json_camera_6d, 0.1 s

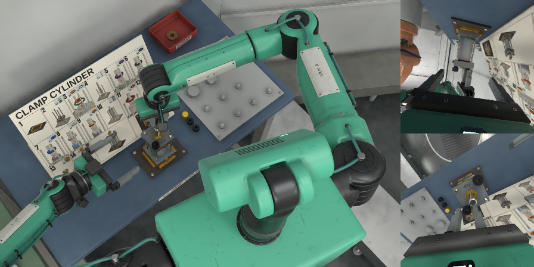R -118 -38 1434, -4 42 91, -93 32 -19, 27. L -218 61 1397, 72 -50 49, -67 -68 29, 110. Base. Camera 1436, 4 -42 -91
{"right": {"position": [-0.118, -0.038, 1.434], "rotation": [0.373, 0.847, -0.378, -0.927, 0.323, -0.191], "gripper": 0.027}, "left": {"position": [-0.218, 0.061, 1.397], "rotation": [-0.189, 0.539, 0.821, -0.673, -0.680, 0.291], "gripper": 0.110}, "base": [0.000, 0.000, 0.000]}

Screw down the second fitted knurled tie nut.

{"right": {"position": [-0.117, -0.038, 1.433], "rotation": [0.711, 0.649, -0.272, -0.703, 0.633, -0.325], "gripper": 0.027}, "left": {"position": [-0.217, 0.061, 1.397], "rotation": [-0.189, 0.539, 0.821, -0.673, -0.680, 0.291], "gripper": 0.110}, "base": [0.000, 0.000, 0.000]}
